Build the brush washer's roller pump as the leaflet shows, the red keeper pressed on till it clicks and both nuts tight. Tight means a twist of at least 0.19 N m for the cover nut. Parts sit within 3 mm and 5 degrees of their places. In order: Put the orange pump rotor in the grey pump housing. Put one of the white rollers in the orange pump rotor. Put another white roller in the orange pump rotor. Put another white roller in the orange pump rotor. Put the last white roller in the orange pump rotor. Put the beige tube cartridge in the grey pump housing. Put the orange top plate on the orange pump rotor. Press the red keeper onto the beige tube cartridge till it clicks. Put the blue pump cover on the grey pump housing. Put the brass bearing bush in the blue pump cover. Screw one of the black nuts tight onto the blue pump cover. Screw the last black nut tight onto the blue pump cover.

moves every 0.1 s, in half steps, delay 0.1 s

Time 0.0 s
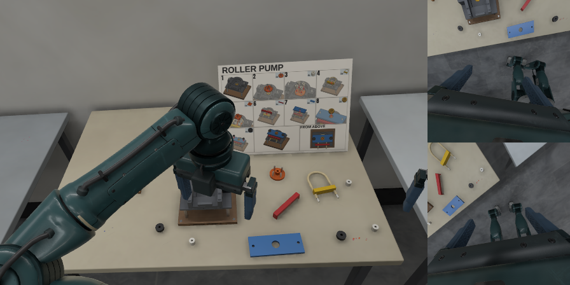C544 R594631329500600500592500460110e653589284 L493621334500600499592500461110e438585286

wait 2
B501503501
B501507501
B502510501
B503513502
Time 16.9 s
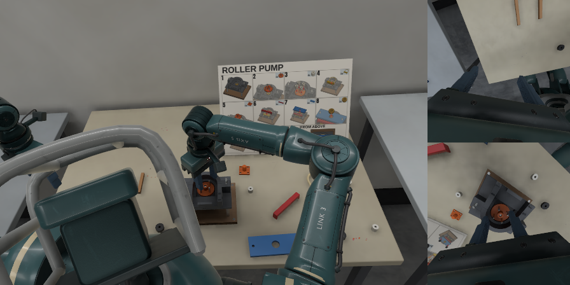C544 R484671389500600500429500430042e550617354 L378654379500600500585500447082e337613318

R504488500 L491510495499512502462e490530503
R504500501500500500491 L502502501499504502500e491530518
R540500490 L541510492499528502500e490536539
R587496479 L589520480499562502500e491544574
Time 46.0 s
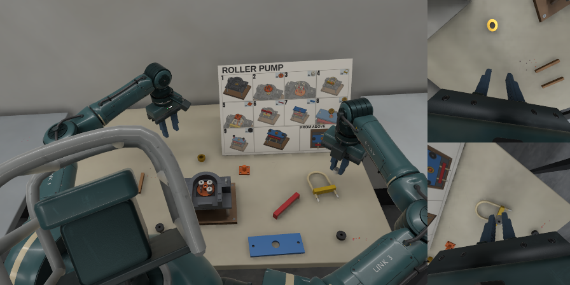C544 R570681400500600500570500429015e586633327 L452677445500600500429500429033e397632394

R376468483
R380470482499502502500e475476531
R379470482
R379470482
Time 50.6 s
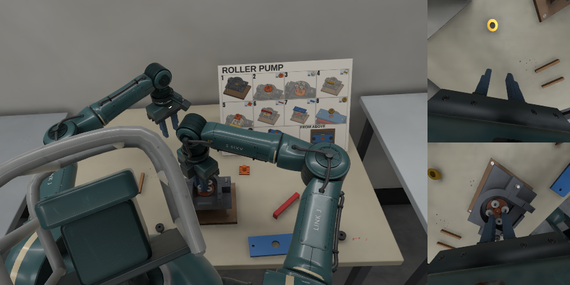C544 R479677388500600500569500428015e547625357 L452677445500600500429500429033e397632394

R500482500
R500488500
R500492500
R500494500
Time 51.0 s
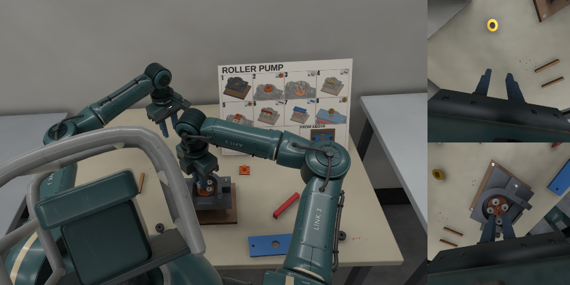C544 R479674388500600500569500428015e547624357 L452677445500600500429500429033e397632394

hold
hold
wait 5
R500502500
R500508500
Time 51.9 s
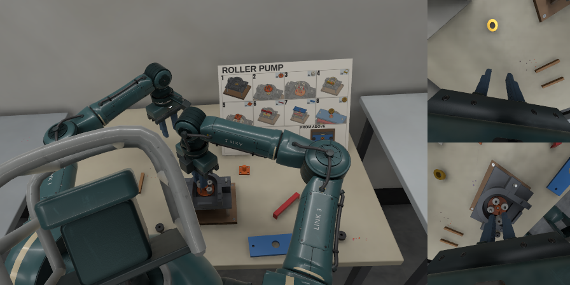C544 R479673388500600500569500428015e547624357 L452677445500600500429500429033e397632394

R500512500
R500512500
R500510500
R500512500
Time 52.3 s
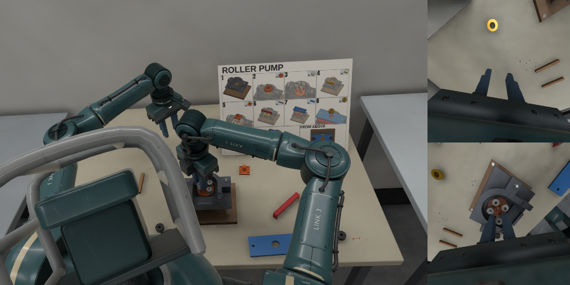C544 R479675388500600500569500428015e547625357 L452677445500600500429500429033e397632394

R500512500
R500512500
R500510500
R500510500
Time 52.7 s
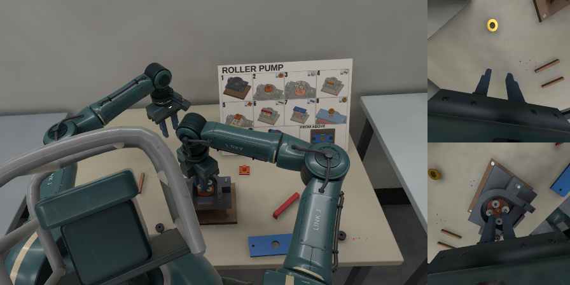C544 R479678388500600500569499428015e547626357 L452677445500600500429500429033e397632394

R500508500
hold
R500506500
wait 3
R500508500
R500506500
hold
R502504501
R501504498
R499504497
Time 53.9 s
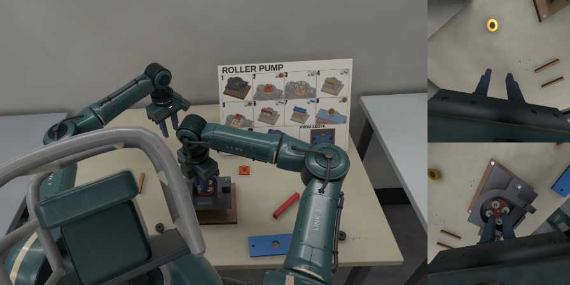C544 R479679388500600500569500428015e547626357 L452677445500600500429500429033e397632394

R498504499
R497504501
R499504504
hold
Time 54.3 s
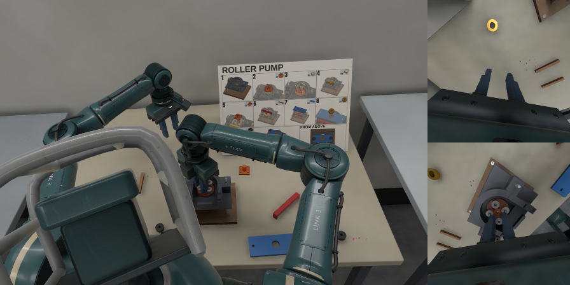C544 R479679388501600500569499428015e547626358 L452677445500600500429500429033e397632394

R501504503
R503504503
hold
R504504501
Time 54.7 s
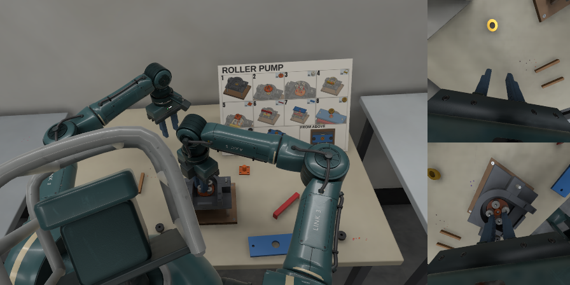C544 R479679388500600500569499428015e547626358 L452677445500600500429500429033e397632394

R504504500
hold
R501506498
R501504496
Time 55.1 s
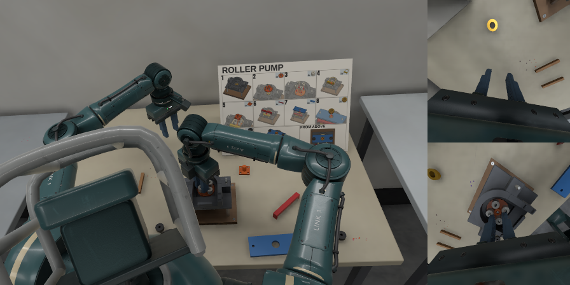C544 R479679388500600500569500428015e548626357 L452677445500600500429500429033e397632394

R500504496
R497504497
hold
R496504499
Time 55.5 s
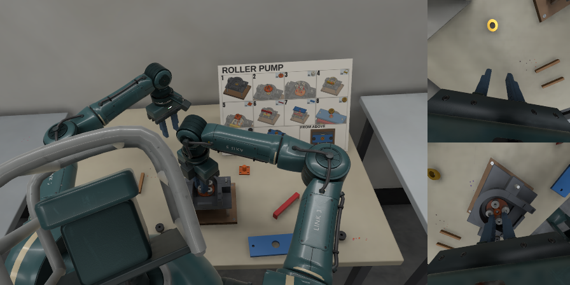C544 R479679388501600500569500428015e547626357 L452677445500600500429500429033e397632394

R494504500
hold
R493504502
R495504502
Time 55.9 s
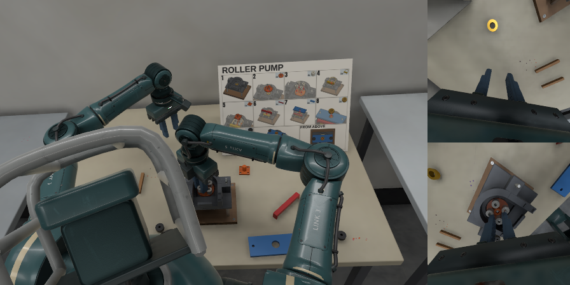C544 R479679388501600500569499428015e547626358 L452677445500600500429500429033e397632394

R494504504
R496504505
R496504505
R499504504
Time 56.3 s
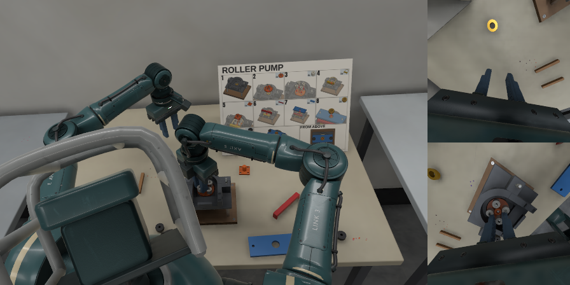C544 R478679388501600499569499428015e546626358 L452677445500600500429500429033e397632394

R499504502
R502504501
R502504501502502501500
R503504499500502500500
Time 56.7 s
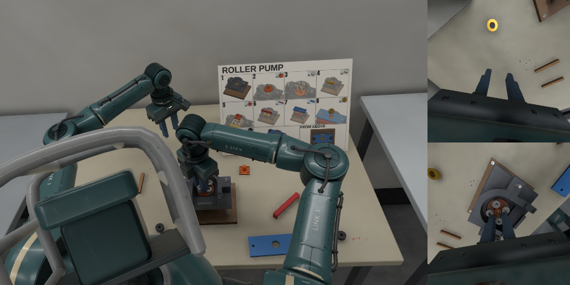C544 R479679388500600500569500428015e547626358 L451677445500600500429500429033e397632394

hold
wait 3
R504504500
hold
R504506500
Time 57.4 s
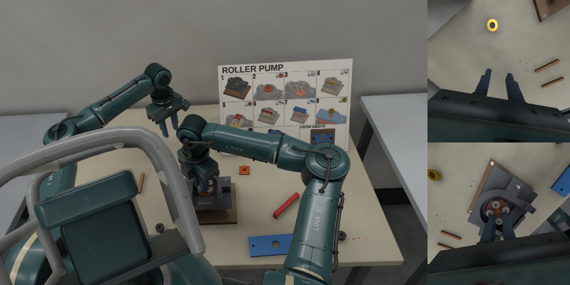C544 R479679388500600500569500427015e548627357 L451677445500600500429500429033e397632394

R507504498
hold
R508506497
R506506496
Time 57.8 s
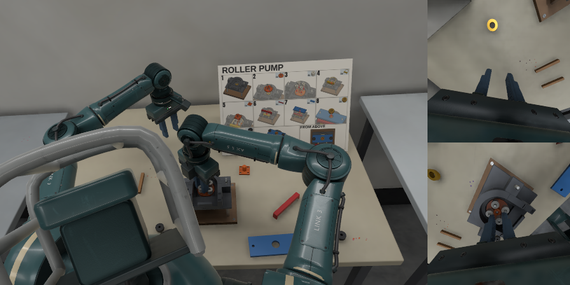C544 R479679388500600500569500427015e548627357 L451677445500600500429500429033e397632394

hold
R506504496
R503504497498500499500
R502506501500500500500
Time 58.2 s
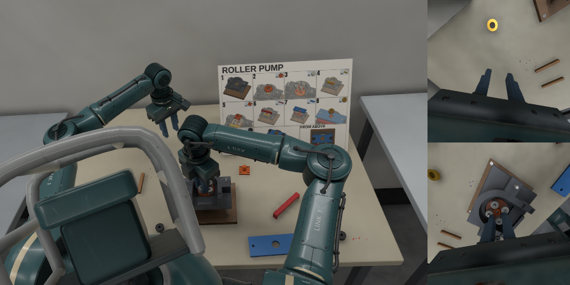C544 R479679387500600500569500427015e548627357 L451677445500600500429500429033e397632394

R503504503
R504500501
R504498501
hold
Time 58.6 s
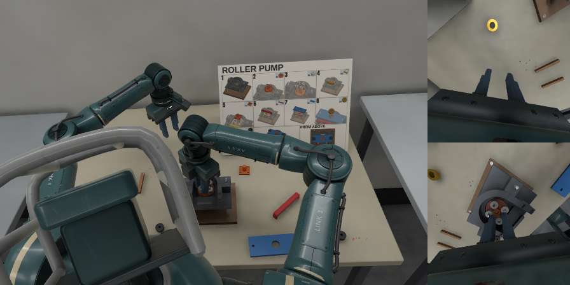C544 R479679387499600500569501427015e548627357 L452677445500600500429500429033e397632394

R504502500
R504504500
R504506500
hold
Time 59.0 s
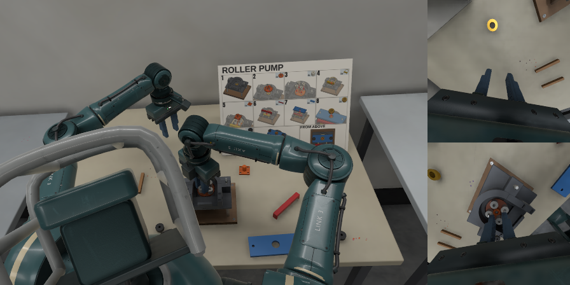C544 R479679387499600501569501427015e549627357 L451677445500600500429500429033e397632394

R503506499
R503506497
R501506496
R500504496
R499504497
R497504497
